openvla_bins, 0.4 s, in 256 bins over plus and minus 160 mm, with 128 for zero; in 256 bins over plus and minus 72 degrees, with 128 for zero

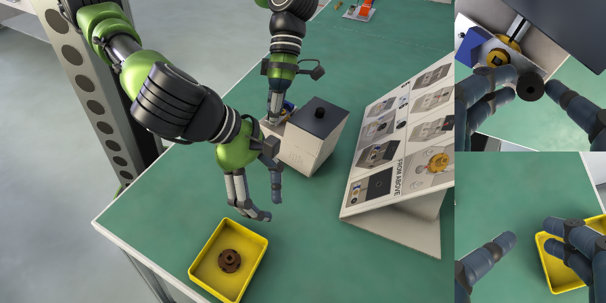R 68 87 449, 43 85 31, -68 52 -51, 24, tips 0 -21 145, 12 20 146, -12 20 146. L 110 -90 633, -1 67 74, -20 73 -66, 27, tips 0 23 146, 12 -21 147, -12 -21 146. Base. Camera 522, 0 -67 -74

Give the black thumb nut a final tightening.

128 129 128 128 128 128 48 128 128 128 128 128 128 128 128 128 128 128 127 127 111 109 55 128 128 128 128 128 128 128 128 128 128 128 128
